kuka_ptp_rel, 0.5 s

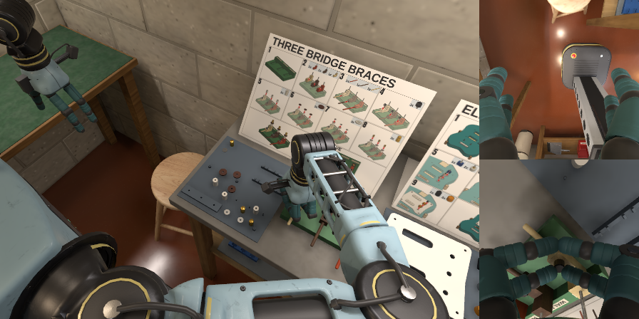R joints 82 61 -99 101 83 -76 -5, 466 -293 889, 0 -1 -100, 69 72 -1, 0, tips 19 -7 107, 19 6 107, -19 10 109, -19 -10 109. L joints -7 126 13 140 -62 66 -39, 318 250 1047, 0 0 -100, 0 -100 0, 112, tips 19 66 131, 19 -66 131, -19 -66 131, -19 66 131. Torso joints 728. Base. Camera 93 -344 1553, 51 29 -81, 52 -86 2

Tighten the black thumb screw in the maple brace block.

R: PTP_REL {A1 1.30, A2 2.59, A3 -1.90, A4 0.55, A5 0.16, A6 1.10, A7 -59.38}
R: GRIP(8.9)
R: SET_thumb({thumb_x 0.0, thumb_y -4.7, thumb_z 2.0})
R: SET_index({index_x 0.0, index_y 5.4, index_z 2.4})
R: SET_middle({middle_x 0.0, middle_y 5.5, middle_z 2.4})
R: SET_ring({ring_x 0.0, ring_y -5.5, ring_z 2.4})
L: PTP_REL {A1 -0.09, A2 -0.03, A3 -0.15, A4 0.06, A5 -0.21, A6 -0.16, A7 0.04}
SET_torso({t1 1.0})
